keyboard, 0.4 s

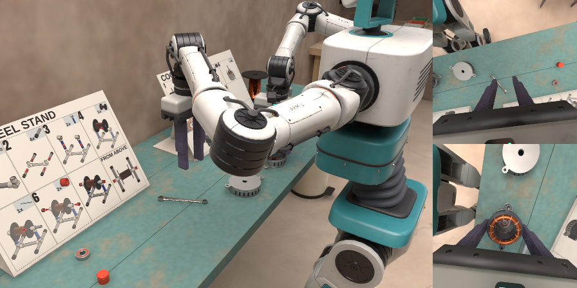R 184 563 1091, 0 100 0, -88 0 47, 92. L -57 441 787, 0 100 0, -61 0 -79, 44. Base. Camera 618, 0 45 89, 100 0 0

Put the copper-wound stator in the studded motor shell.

R> f10 w1 x10
